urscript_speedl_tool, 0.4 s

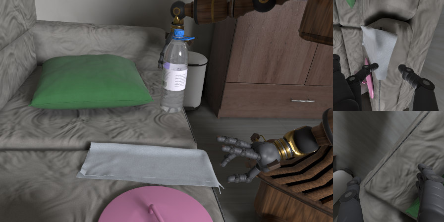R 69 414 1280, 0 100 0, -62 0 -79, 126, tips 0 -75 145, 23 74 147, 0 74 147, -23 74 147. L 226 520 654, -88 47 -10, 47 88 5, 46, tips 0 32 145, 23 -102 129, 0 -31 147, -23 -103 129. Camera 514, 4 46 89, 100 -9 0

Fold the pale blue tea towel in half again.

speedl(in_tool([0.000, 0.000, 0.000, 0.00, 0.00, 0.00]), a=5) # right
rq_move(0) # right
set_thumb([0.000, 0.000, 0.000]) # right
set_index([0.000, 0.000, 0.000]) # right
set_middle([0.000, 0.000, 0.000]) # right
set_ring([0.000, 0.000, 0.000]) # right
speedl(in_tool([0.018, -0.018, 0.051, 0.03, 0.00, 0.01]), a=5) # left
rq_move(148) # left
set_thumb([0.000, 0.010, 0.000]) # left
set_index([0.000, 0.000, 0.000]) # left
set_middle([0.000, -0.007, 0.001]) # left
set_ring([0.000, 0.000, 0.000]) # left
